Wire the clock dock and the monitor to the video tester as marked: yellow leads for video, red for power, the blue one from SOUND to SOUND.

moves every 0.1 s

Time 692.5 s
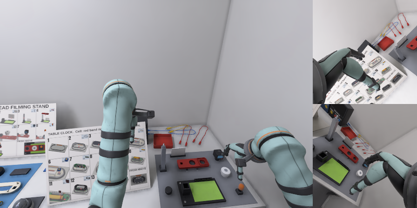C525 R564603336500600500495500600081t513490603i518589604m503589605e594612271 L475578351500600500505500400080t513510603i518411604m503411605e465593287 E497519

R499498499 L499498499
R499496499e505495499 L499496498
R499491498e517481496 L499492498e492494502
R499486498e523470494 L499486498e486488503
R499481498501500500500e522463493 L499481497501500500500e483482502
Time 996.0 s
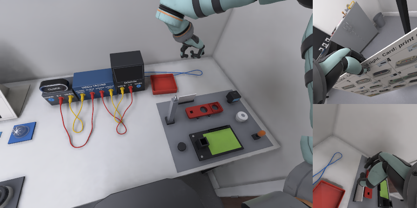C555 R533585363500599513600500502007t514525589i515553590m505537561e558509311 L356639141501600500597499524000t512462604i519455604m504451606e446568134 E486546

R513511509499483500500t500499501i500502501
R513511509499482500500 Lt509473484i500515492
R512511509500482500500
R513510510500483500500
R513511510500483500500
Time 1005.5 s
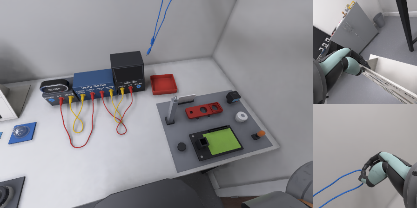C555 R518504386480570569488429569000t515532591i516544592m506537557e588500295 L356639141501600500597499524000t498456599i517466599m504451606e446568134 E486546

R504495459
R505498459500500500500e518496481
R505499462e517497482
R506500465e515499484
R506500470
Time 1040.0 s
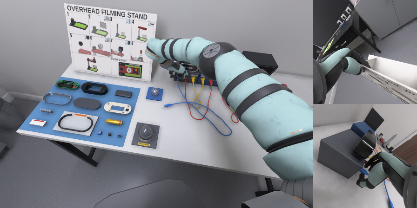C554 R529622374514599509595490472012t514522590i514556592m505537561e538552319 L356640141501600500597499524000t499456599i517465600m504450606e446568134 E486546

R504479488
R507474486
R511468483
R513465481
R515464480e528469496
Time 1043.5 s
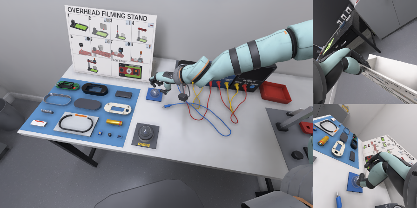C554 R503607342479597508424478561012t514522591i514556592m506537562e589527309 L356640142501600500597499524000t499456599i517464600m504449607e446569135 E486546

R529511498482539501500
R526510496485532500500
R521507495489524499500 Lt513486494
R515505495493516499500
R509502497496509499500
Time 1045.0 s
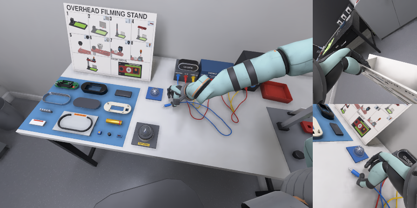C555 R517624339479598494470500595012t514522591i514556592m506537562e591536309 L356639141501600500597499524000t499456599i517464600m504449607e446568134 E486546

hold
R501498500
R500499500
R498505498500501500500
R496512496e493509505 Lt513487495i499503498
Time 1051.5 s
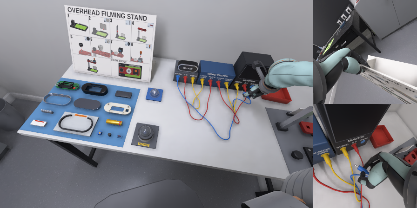C554 R603619345458590512589539522002t515528590i516547592m506538553e619529275 L356640142501600500597499524000t498456600i516464601m503449607e445569135 E486546

R533502506499518504500
R527505508500518504500
R521508511501517504500
R514510514500516503500
R508510514500514503500
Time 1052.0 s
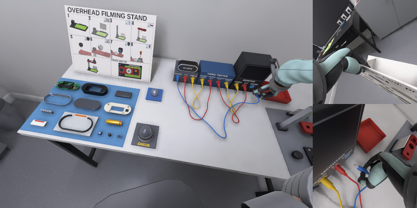C554 R617622351457586525588546492002t515528590i516547592m506538553e618531280 L356640142501600500597499524000t498456600i516464601m503449607e445569135 E486546

R503506509501508501500
R500500503501503500500t502505498
hold
R500498499
hold
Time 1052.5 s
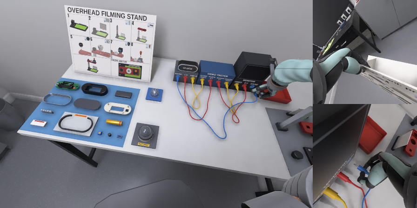C554 R618624353457586529587548486003t516527590i516547592m506538553e616532283 L356640142501600500597499524000t498456600i516464601m503449607e445569135 E486546

hold
hold
hold
hold
R499498501501500500500
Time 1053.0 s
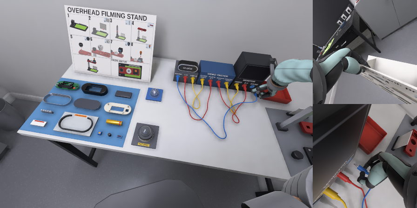C554 R618624353457586529587548486003t516527590i516547592m506538553e616532283 L356640142501600500597499524000t498456600i516464601m503449607e445569135 E486546

R498498503504501499500
R498499504507501499500
R499499504
R500499504502500500500
R500499504 Lt514485494m501511495
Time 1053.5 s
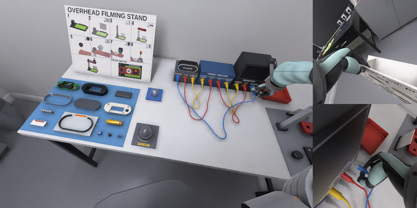C554 R617624355458584535587548489003t516527590i516547592m506538553e617533283 L356640142501600500597499524000t498456600i516464601m503449607e445569135 E486546

R501499504
R501498504
R500498503
R500499503 Lt516486494m499512494
R500499504
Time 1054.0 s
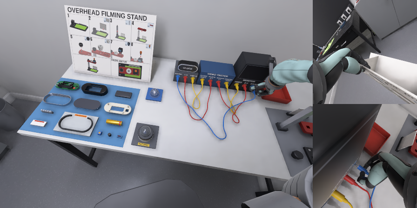C554 R618624357458584536587548489003t516527590i516547592m506538553e616533284 L356640142501600500597499524000t499455600i516464600m505449607e445569135 E486546

R500498503
hold
hold
R500499501
Rt500506498i501494497
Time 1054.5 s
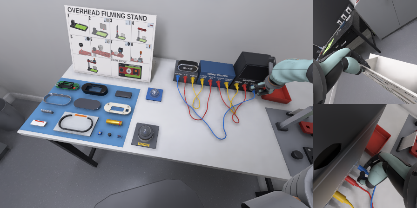C554 R618624358458584536587548489003t516527590i516547592m506538553e616533285 L356640142501600500597499524000t499456600i516464600m505449607e445569135 E486546

R500499503t501511495i502490493
R500498506t501514493i503487491
R501498508
R501499508t501514493i503486491
R501499509
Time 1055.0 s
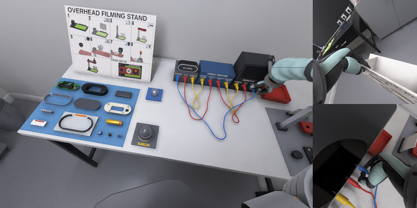C554 R618624360458584536587548489001t515529589i516547591m506538553e615534287 L356640142501600500597499524000t499456599i516464600m505449607e445569135 E486546

R501499510
R500499508
hold
R499499503
R499499501
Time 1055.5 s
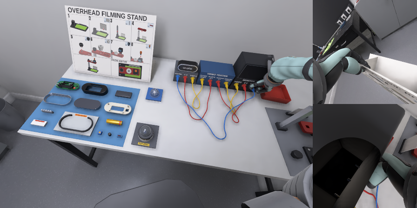C554 R619624362459584536587548489001t513529589i516547591m506538553e614535288 L356641142501600500597499524000t499456599i516464600m505449607e445569135 E486546

R499499499
R499499498
R499498498
hold
R499498499500500499500
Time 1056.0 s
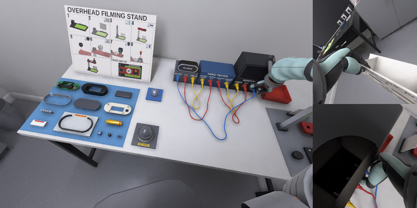C554 R618624360458584536587548489001t515529589i516547591m506538553e615534286 L356640142501600500597499524000t499456599i516464600m505449607e445569135 E486546

hold
hold
hold
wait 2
Rt501507497i501492496
Rt499500500i500499500
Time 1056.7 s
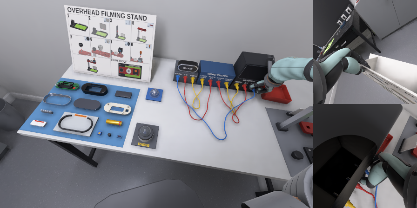C554 R618624360459584536587547489001t515529589i516547591m506538553e615534286 L356640142501600500597499524000t499456599i516464600m505449607e445569135 E486546

Rt500499500i500501500
Rt500499500i500501500
Rt500498500i500502499
Rt500497499i500502499
Rt499493500i499508499m500499503
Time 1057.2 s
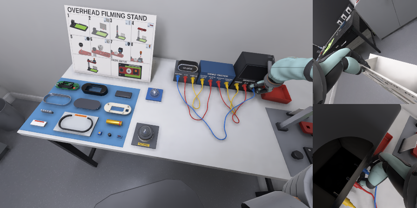C554 R618624360459584536587547489007t515525589i515551591m506538553e615534286 L356640142501600500597499524000t499456599i516464600m505449607e445569135 E486546

Rt499496501m500500505
Rt500499501i500505500m500500505
Ri500501501m500500505
R501495497m500499504
R502490491m500499504
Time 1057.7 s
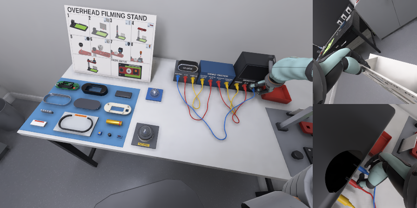C554 R619623359459584536587547489012t514522590i515557592m506537561e615534285 L356640142501600500597499524000t499456599i516464600m505449607e445569135 E486546

R499483488500499500500
R494477489499498500500
R486472490499497499500
R476468491498495499500
R468468493497492498500
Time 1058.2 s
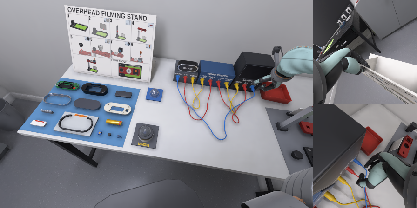C554 R611610354459585532589545493012t515522590i515556592m506536562e619529276 L356640142501600500597499524000t499456599i516464600m505449607e445569135 E486546

R462471494497489497500
R458477495497487497500
R455483494496485496500
R454487494496484495500
R456490495496484495500
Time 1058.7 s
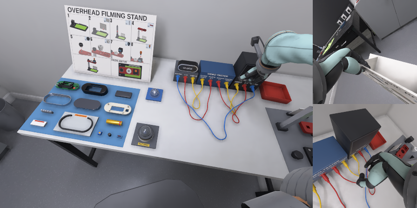C554 R588600350460590516591538515012t515522590i515556592m506536562e618527277 L356640142501600500597499524000t499456599i516464600m505449607e445569135 E486546

R455491495497484495500e488494518
R454491493497485495500
R458491493498486495500
R465492494499487495500
R476494497499490497500
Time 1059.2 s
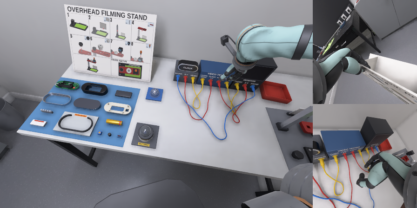C554 R566596346467594503588529538012t515522590i515556592m506536562e611523287 L356640141501600500597499524000t499456599i516464600m505449607e446568135 E486546

R490497498
hold
R501499500
hold
R501497499 L500496500
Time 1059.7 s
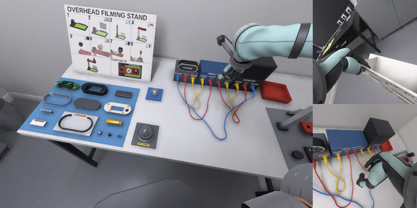C554 R565596346467594502587530539012t515522590i515556592m506536562e610523288 L356640141501600500597499524000t499456599i516464600m505449607e446568135 E486546

R502492498e502496497 L500492500e500495498
R501485498e502490497 L500486500e501490496
R501478499501500500500e501484497 L500480499501500500500e501486495
R501475498e501483497 L500475499e501483494
R500473499e501482497 L500472500e502480494
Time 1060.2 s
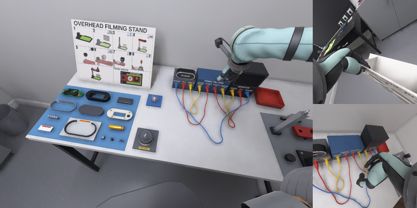C552 R564595350467594502587529539012t515522590i515556592m506536562e610526291 L355641146501600501597498524000t499456599i516464600m505449607e445571137 E486546

R500474500e500480498 L500473500e501481494
R500476500e499480498 L500476500e501482495
R500478500e499481498 L500477500e501483495
R500481501e499484499 L500479500e501485496
R500483500e499485499 L500481501e501486497
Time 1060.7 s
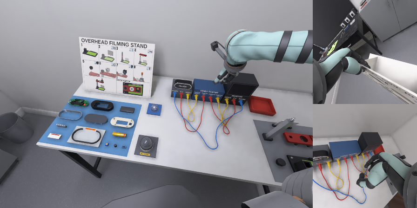C550 R562596356467594502587529539012t515522590i515556592m506536562e608530296 L354641152501600501597499524000t499456599i516464600m505449607e444576140 E486546

R500482500e500484499 L500480500e501485497
R501480501e499483499 L500478500e501483497
R501479501e499481499 L500476500e501482496
R500481500e499484499 L500478500499500500500e500483497
R500482500e500486500 L500480500e500484497
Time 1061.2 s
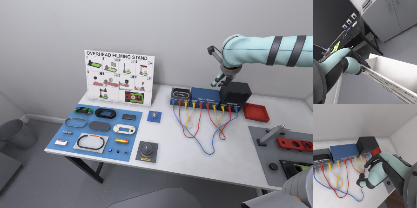C548 R561597360467594502587529540012t515522590i515556592m506536562e607531299 L353642155501600501597499524000t499456599i516464600m505449607e443578143 E486546

R500484501e499485500 L500482500e500485498
R500488501499500500500e499488501 L500486501e500488499
Re500496501 L500492501e500493500
hold
hold
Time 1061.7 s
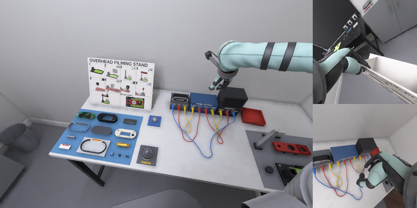C547 R561601363467594501587530539012t515522590i515556592m506536562e606535302 L352645158501600500597499524000t499456599i516464600m505449607e443581145 E486546

hold
hold
hold
hold
B500499500
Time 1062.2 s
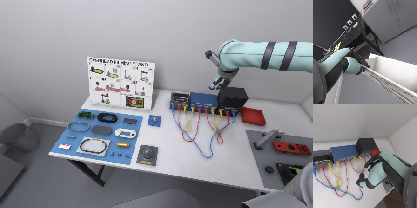C547 R561600362467594501587530539012t515522590i515556592m506536562e606534302 L352645158501600500597499524000t499456599i516464600m505449607e443581144 E486546

B499498500
B499497499
L501497500 B499497499
B498496499
B498495499
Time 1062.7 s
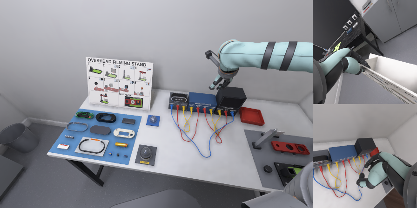C547 R561600362467594501587530539012t515522590i515556592m506536562e606534302 L352645158501600500597499524000t499456599i516464600m505449607e443581144 E486546

B498495499
B498494499
B498493499
B497492499
B497492498
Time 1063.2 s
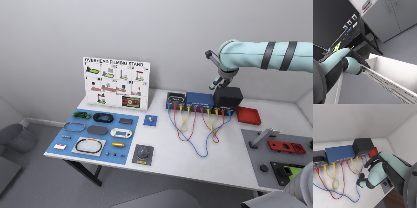C547 R561600362467594501587530539012t515522590i515556592m506536562e606534302 L352645158501600500597499524000t499456599i516464600m505449607e443581144 E486546

B497491498
B496490498
B496490498
B496489498
B496488498
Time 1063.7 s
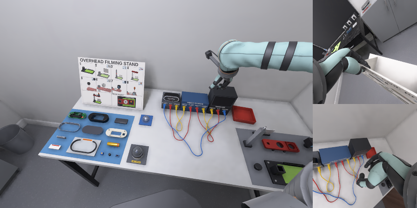C547 R561600362467594501587530539012t515522590i515556592m506536562e606534302 L352645158501600500597499524000t499456599i516464600m505449607e442581144 E486546

B496488498
B495488498
B495487498
R500499500 B495487497
B495486497
